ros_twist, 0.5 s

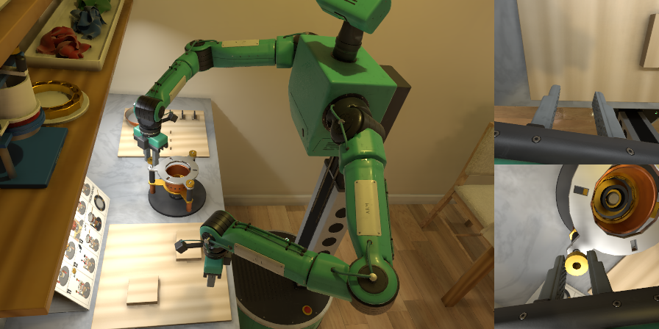R 626 -7 174, 0 0 -100, -74 67 0, 27. L 445 409 101, 0 0 -100, -17 -99 0, 42. Base. Camera 562 965 1015, -21 -73 -65, -98 15 14

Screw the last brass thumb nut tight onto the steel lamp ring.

right_twist: {linear: {x: -0.001, y: 0.002, z: -0.012}, angular: {x: 0.00, y: 0.00, z: 0.00}}
right_gripper: {position: 0.000}
left_twist: {linear: {x: 0.000, y: 0.000, z: 0.000}, angular: {x: 0.00, y: 0.00, z: 0.00}}
left_gripper: {position: 0.042}
cmd_vel: {linear: {x: 0.000, y: 0.000}, angular: {z: 0.000}}
